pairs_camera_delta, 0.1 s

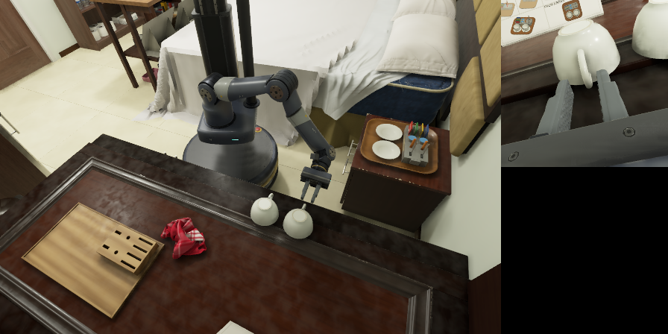R 218 116 993, -43 77 -48, -90 -29 34, 28. Base. Camera 996, -8 -65 -75

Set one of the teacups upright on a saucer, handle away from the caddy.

position x=-1 y=+6 z=+5 rotation rx=-6.9 ry=-2.3 rz=+2.7 | base forward=+0 left=+0 turn_left=+0.0
